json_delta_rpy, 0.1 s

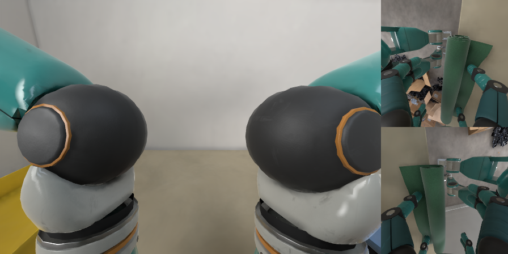R 233 -79 31, -26 0 -96, -96 -2 26, 90, tips 0 -54 145, 12 53 147, -12 53 147. L 236 71 32, -27 0 -96, 96 0 -27, 91, tips 0 55 146, 12 -53 146, -12 -53 147. Base. Head 0 14. Camera 201 0 288, 97 0 -25, 0 -100 0

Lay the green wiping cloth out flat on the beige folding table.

{"right": {"position": {"x": -0.8, "y": 0.4, "z": -0.3}}, "left": {"position": {"x": -1.1, "y": 0.8, "z": 0.0}, "grip": 0.71}}
